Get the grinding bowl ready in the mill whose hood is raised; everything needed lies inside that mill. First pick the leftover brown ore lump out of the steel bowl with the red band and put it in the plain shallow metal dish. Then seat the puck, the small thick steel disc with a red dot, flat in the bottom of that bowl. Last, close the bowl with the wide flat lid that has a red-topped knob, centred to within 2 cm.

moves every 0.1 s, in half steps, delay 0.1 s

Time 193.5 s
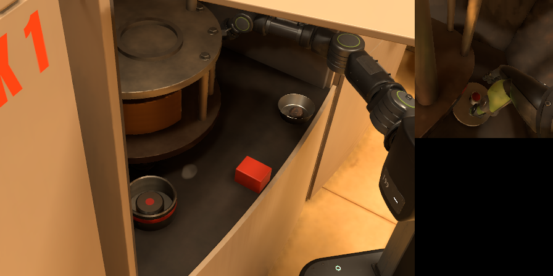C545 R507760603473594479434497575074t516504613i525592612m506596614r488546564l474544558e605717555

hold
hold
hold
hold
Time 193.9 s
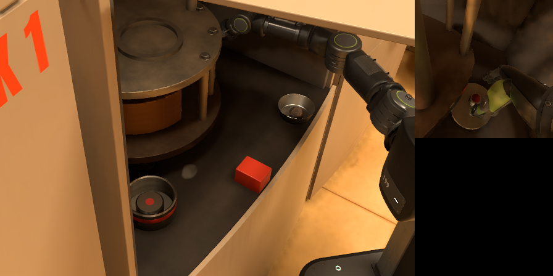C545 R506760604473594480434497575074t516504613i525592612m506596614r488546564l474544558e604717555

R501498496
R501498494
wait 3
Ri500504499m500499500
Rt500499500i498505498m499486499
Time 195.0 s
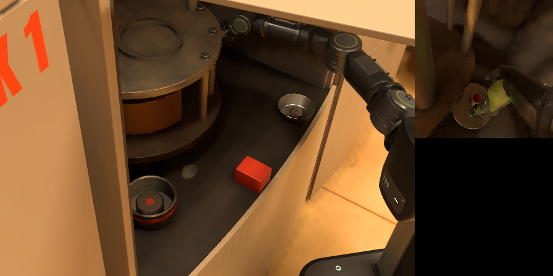C545 R506761603473594480434497575061t516500613i520598610m505557593r488546564l474544558e605717555

Rm500496489
Rm501498494
hold
R500508500t500506500i499494501
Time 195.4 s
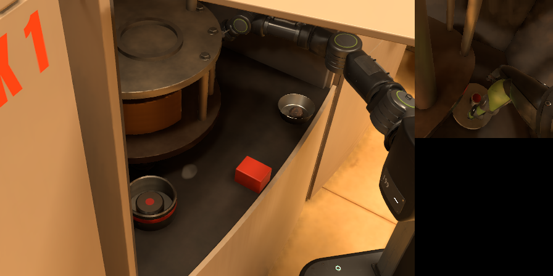C545 R506761603473594480434497575060t516498613i517597610m506550573r488546564l474544558e605717555

R500528500t500512500i499489502
R500544500t500512500i500494501
R500550498t500510500i500497501
R500544498i500494501m500500499
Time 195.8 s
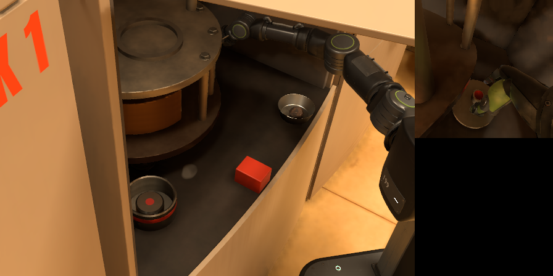C545 R506766604473594480434497575044t516508613i517585613m507550571r488546564l474544558e603717555

R502532500t500500499i499501500
R501518498t500499500i499500500
R501506498t501508499i501494500m500500499r500500499l500500499
Rt500502500i500502500m499500500r500501500l499500500
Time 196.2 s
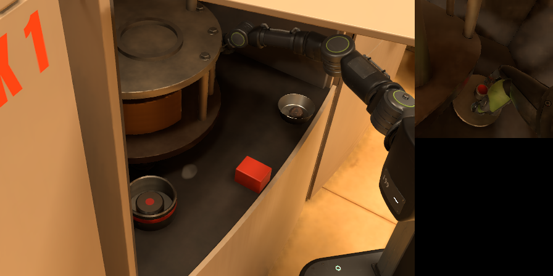C545 R506773604473594480434497575040t516511613i516584613m507550570r488546564l474544558e602718554

Rt500502500r500501500
Rm500500501r500500501l500500501
Rt500504500i500496500
hold
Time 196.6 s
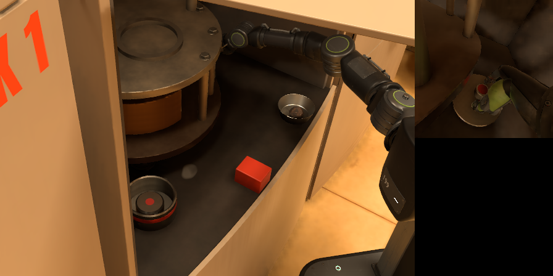C545 R506774604473594480434497575036t517515613i517585613m506550571r488546564l474544558e602718554

Rt499505500i500495500
Rt500504500i501494500
Rt500504500i501493500
Rt500504500i500499500
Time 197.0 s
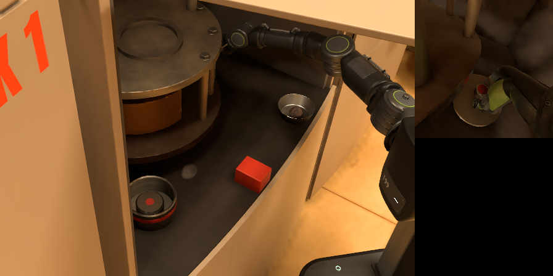C545 R506773604473594480434497575026t516520613i518574613m506550571r488546564l474544558e602718554

Rt500504500
Rt500504500
Rt500505500
hold
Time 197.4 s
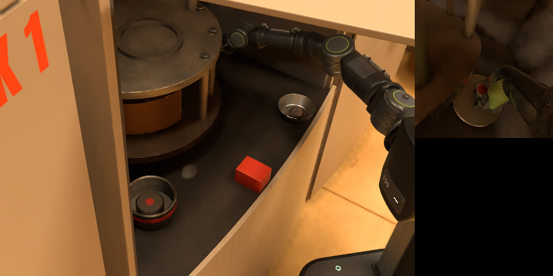C545 R506774604473594480434497575022t517524613i518574613m506550571r488546564l474544558e601718554

Rt499504500
Rt500505499i501494500r500500499
Rt501516495i502482497m500500498r500500498l500500498
Rt503527490i504472494m500499497
Rt504530488i505470492r500500498l501500498
R503488497t504532487i505473492m500500497r500500498l501500498
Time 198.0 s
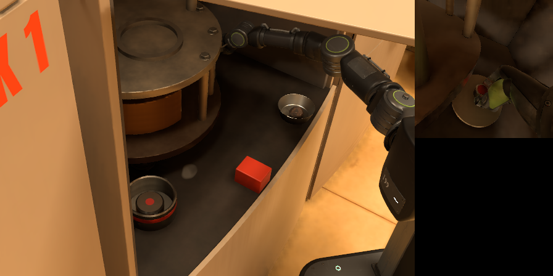C545 R506774604473594480434497575018t516526613i518570613m507550569r488546562l474544557e601718554

R504472501m500500497r500500498l501500498
R508450506r500500498
R514434513t507531487i497474491m500500497r500500498l500500498
R518430516t512530487i494474491r500500498
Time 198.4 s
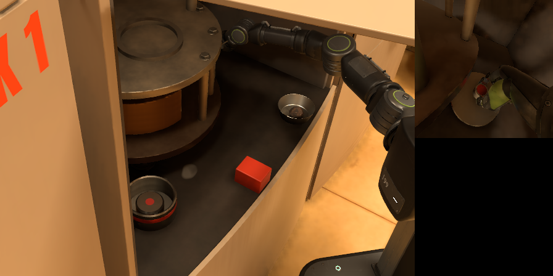C545 R506771604473594480434497575015t512528613i528568614m507549566r488546560l475544555e603718554

R515444513
R510466506t514529487i494473490m500500498r500500498l500500498
R504482501t514530487r500500498
hold
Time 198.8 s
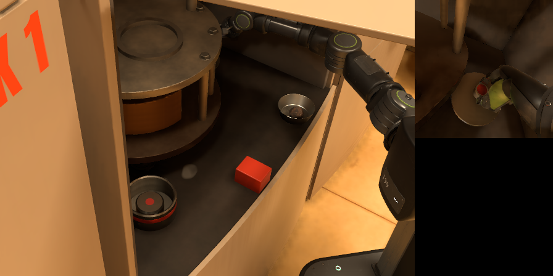C545 R509761608473594480434497575015t512528612i527569614m507549564r488546558l475544553e605717555

R503490495i500472491m500501499r500501498l500501499
hold
Rt506531486i503474492m500501499
R514494490
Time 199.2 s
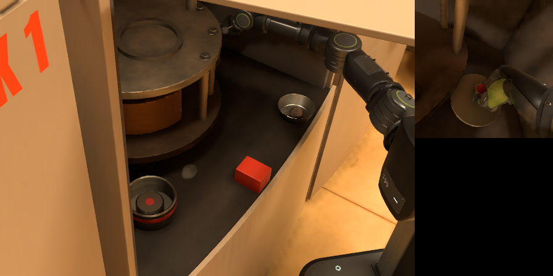C545 R509760608473594480434497575017t521527613i518570613m507550562r488547556l475544551e605717555

R536496479t502531487r500501499l500501500
R563496462i498471490
R582494447
R589488433t507530487i497470490e614540503
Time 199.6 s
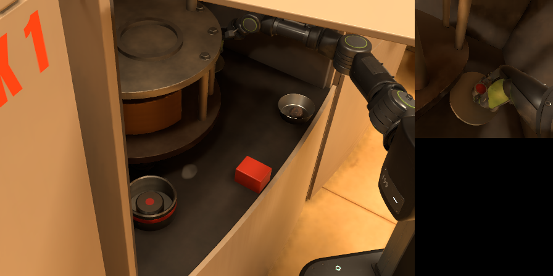C545 R515761604473594480434497575017t519528613i526570614m507551561r488548555l474545551e615721558

R587480425t508530487i500472491e606526495
R579472419e594520487
R570466415i503474493e578518483
R558460410e563516480
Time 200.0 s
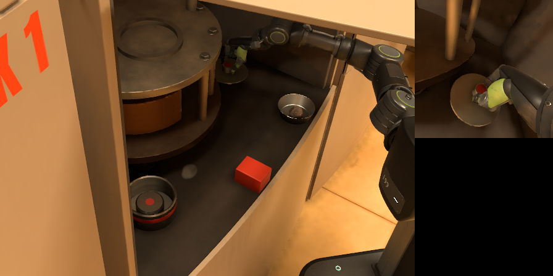C545 R533759590472594481434496575017t523527613i518570613m507551561r488548555l474546551e638728557

R547456404t501530487
R537454398
R526456397
R515458393
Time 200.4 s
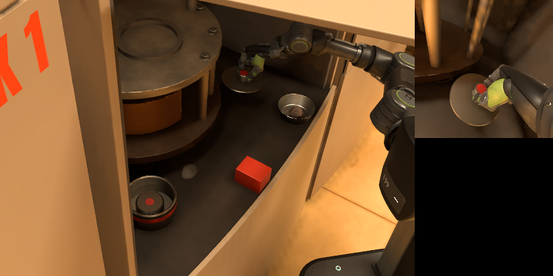C545 R543751571472594481434496575017t523527613i518571613m507551561r488548555l474546551e649730553

R502460390
R492464391t501530487i504473492
R482470391
R475474391
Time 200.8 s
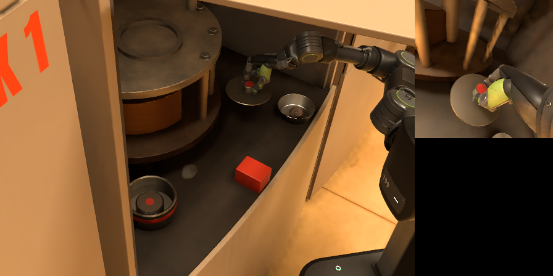C545 R544744549472594481434496575017t522527613i518571613m507551561r488548555l474546551e647729554

R473476391
R469480390
R468486393
R462492394t503529488
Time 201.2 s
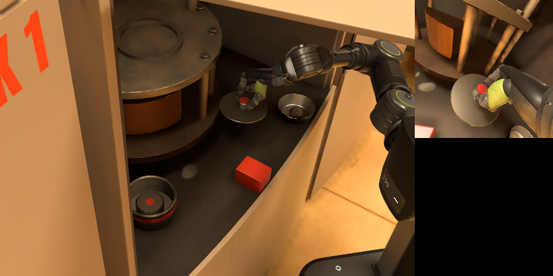C545 R539740530472594480434496575017t520528613i518571613m507551561r488548555l474546551e631723559

R456494397
R449496401
R442498405
R435500411
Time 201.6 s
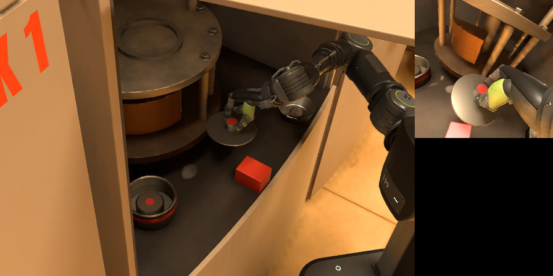C545 R528740506473594480434497575017t519527613i518571613m507551561r488548555l474546551e607715556

R430500416
R425498421t502529488
R420498425
R421500431e433494430
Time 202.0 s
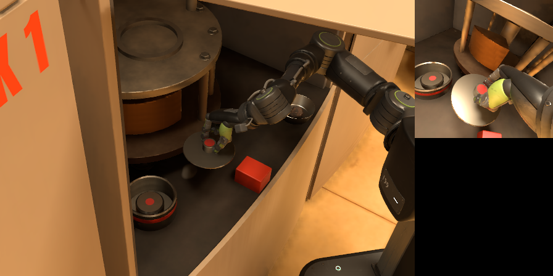C545 R513742489473594480434497575017t518527613i518571613m507551561r488548555l474546551e586709544

R427500438
R441500451
R459494467
R479494482t506529488i504472492
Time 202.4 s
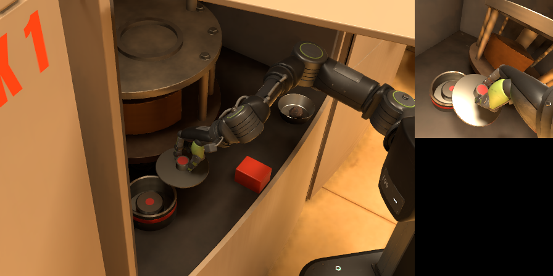C545 R498743475473594480434497575017t516528613i518571613m507551561r488548555l474546551e574708529

R492492494
hold
hold
hold
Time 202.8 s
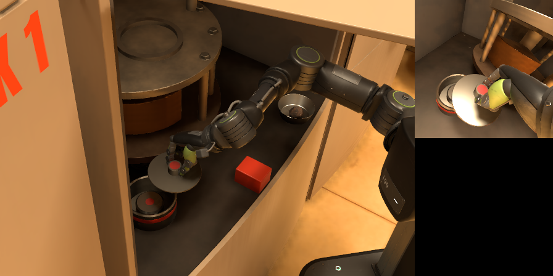C545 R495744473473594480434497575017t516528613i518571613m507551561r488548555l474546551e572707526

hold
hold
R505490503
hold
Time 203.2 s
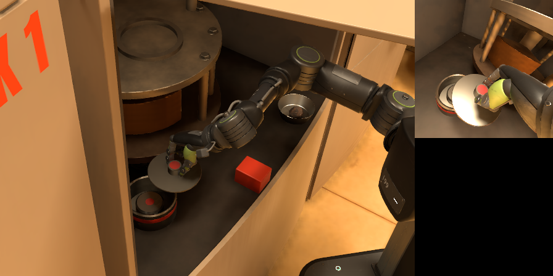C545 R495744473473594480434497575017t516528613i518571613m507551561r488548555l474546551e572707526

hold
hold
R486498487
R469504473
